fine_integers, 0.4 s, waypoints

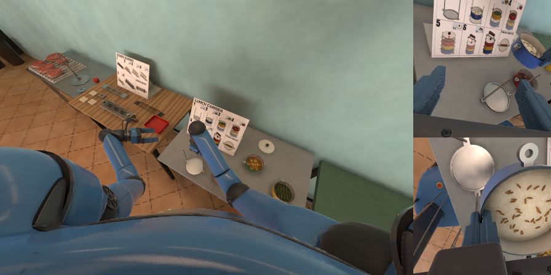R 453 101 1046, 0 0 -100, 91 -41 0, 4. L 508 378 1086, 44 -79 -43, -75 -58 31, 94. Base. Camera 100 10 1758, 54 7 -84, 14 -99 0
45307,10092,104630,-26399,-17006,-7,353,50814,37806,108649,20536,-7629,10531,9400,0,0,0

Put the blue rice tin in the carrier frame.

40691,15945,103766,-26429,-17183,-142,0,50784,37795,108670,20536,-7631,10534,9400,1,-3,-2
